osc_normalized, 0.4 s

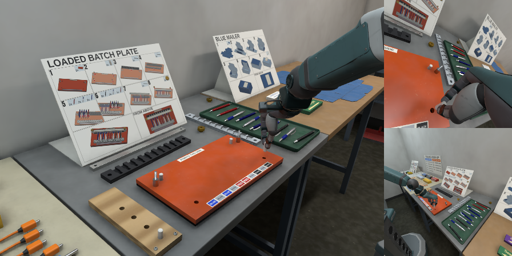R -76 -502 74, 0 0 -100, -29 -96 0, 0, tips 15 36 124, 17 55 126, 6 45 63. Base. Camera 436 96 460, -39 -82 -42, -91 41 5

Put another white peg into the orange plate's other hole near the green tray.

[-0.013, -0.007, -0.136, 0.000, 0.000, 0.000, 1.00, 0.000, 0.000, 0.000, 0.000, 0.000, 0.000, 0.000, 0.000, 0.000, 0.000, 0.000, 0.000]
